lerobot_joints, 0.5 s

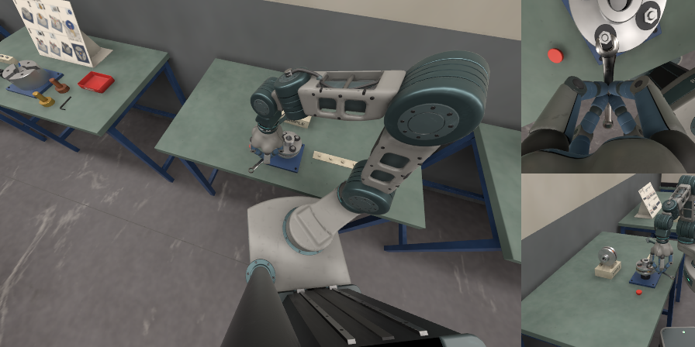R joints 63 -115 5 117 0 58 -123, 333 107 123, 0 0 -100, -100 9 0, 7, tips 0 -13 157, 14 0 157, 0 13 158, -12 0 158. Torso joints 585. Base. Camera 0 158 684, 42 -4 -91, -9 -100 0
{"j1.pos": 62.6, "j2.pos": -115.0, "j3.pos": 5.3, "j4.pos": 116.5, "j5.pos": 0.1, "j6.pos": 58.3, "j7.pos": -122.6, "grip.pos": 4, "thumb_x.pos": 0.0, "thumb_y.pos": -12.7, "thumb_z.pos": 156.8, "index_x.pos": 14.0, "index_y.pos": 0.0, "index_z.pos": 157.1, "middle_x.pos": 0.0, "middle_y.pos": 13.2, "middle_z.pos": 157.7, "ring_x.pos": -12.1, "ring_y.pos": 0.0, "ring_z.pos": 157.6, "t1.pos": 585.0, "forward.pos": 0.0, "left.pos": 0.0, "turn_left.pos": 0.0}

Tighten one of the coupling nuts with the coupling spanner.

{"j1.pos": 62.0, "j2.pos": -112.8, "j3.pos": 7.2, "j4.pos": 114.0, "j5.pos": 0.0, "j6.pos": 58.9, "j7.pos": -115.0, "grip.pos": 0, "thumb_x.pos": 0.0, "thumb_y.pos": 16.6, "thumb_z.pos": 135.6, "index_x.pos": -28.4, "index_y.pos": 0.0, "index_z.pos": 120.8, "middle_x.pos": 0.0, "middle_y.pos": -30.0, "middle_z.pos": 120.2, "ring_x.pos": 30.1, "ring_y.pos": 0.0, "ring_z.pos": 120.2, "t1.pos": 585.0, "forward.pos": 0.2, "left.pos": 0.0, "turn_left.pos": 0.0}
